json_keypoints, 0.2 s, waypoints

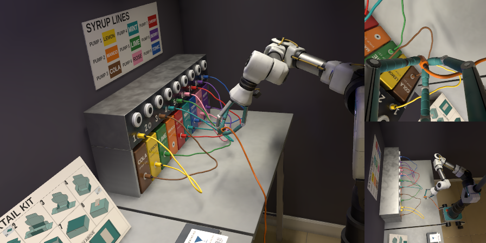R 510 -26 1101, 47 3 -88, -40 90 -19, 10, tips 0 -17 197, 8 5 198, -7 5 198. Base. Camera 128 1101 1681, 40 -82 -41, -91 -39 -10
{"arm": {"points": [453.1, -28.6, 1206.6, 515.6, -39.2, 1103.6, 503.6, -11.9, 1098.0], "thumb": [0.0, -16.7, 196.8], "index": [8.3, 5.1, 197.9], "middle": [-6.9, 4.6, 197.6]}, "base": [0.0, 0.0, 0.000]}

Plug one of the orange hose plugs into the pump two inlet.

{"arm": {"points": [506.6, 5.0, 1207.5, 606.1, -12.0, 1138.8, 587.7, 23.9, 1118.2], "thumb": [0.0, 5.4, 188.4], "index": [-22.7, -11.9, 180.9], "middle": [23.3, -13.2, 181.5]}, "base": [-0.1, 0.1, 0.000]}
